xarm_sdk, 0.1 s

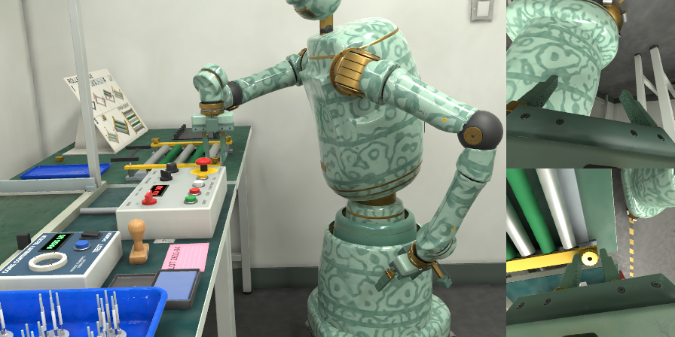R 488 84 822, 0 0 -100, -99 14 0, 33. L 28 258 485, 23 -59 -77, 93 37 -1, 110. Base. Camera 547 1545 1165, -11 -96 -25, -99 12 -4
right.set_servo_cartesian([487.6, 84.3, 821.7, 180.0, -0.1, -98.1])
right.set_gripper_position(251)
left.set_servo_cartesian([27.8, 258.4, 485.0, -179.4, 39.2, 112.1])
left.set_gripper_position(850)
base.move(0.0, 0.0, 0.0)

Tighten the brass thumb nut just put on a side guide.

right.set_servo_cartesian([487.9, 84.4, 821.2, 179.9, -0.1, -70.6])
left.set_servo_cartesian([27.8, 258.2, 484.9, -179.4, 39.2, 112.1])
base.move(-0.1, 0.0, 0.0)
